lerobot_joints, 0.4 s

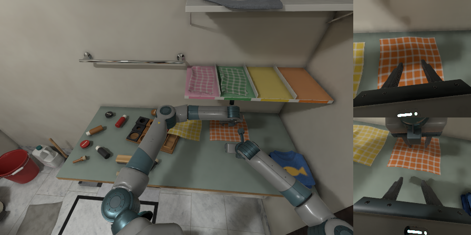R joints 93 8 -88 91 67 -64 45, 692 175 50, 45 43 -78, 69 -72 0, 64. L joints 97 34 -95 78 65 -80 94, 836 304 39, 48 24 -84, 68 -71 19, 64. Torso joints 459. Base. Camera 112 -37 834, 45 55 -71, 76 -65 -3
{"right_j1.pos": 92.9, "right_j2.pos": 8.0, "right_j3.pos": -87.6, "right_j4.pos": 90.9, "right_j5.pos": 66.5, "right_j6.pos": -63.6, "right_j7.pos": 44.9, "right_grip.pos": 50, "left_j1.pos": 97.0, "left_j2.pos": 33.8, "left_j3.pos": -94.9, "left_j4.pos": 78.0, "left_j5.pos": 64.6, "left_j6.pos": -79.8, "left_j7.pos": 93.9, "left_grip.pos": 50, "t1.pos": 459.3, "forward.pos": 0.0, "left.pos": 0.0, "turn_left.pos": 0.0}

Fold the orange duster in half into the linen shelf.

{"right_j1.pos": 91.6, "right_j2.pos": 1.6, "right_j3.pos": -87.4, "right_j4.pos": 77.4, "right_j5.pos": 68.1, "right_j6.pos": -60.6, "right_j7.pos": 37.6, "right_grip.pos": 50, "left_j1.pos": 95.9, "left_j2.pos": 30.4, "left_j3.pos": -94.8, "left_j4.pos": 64.0, "left_j5.pos": 65.8, "left_j6.pos": -76.5, "left_j7.pos": 83.2, "left_grip.pos": 50, "t1.pos": 459.4, "forward.pos": 0.0, "left.pos": 0.0, "turn_left.pos": 0.0}
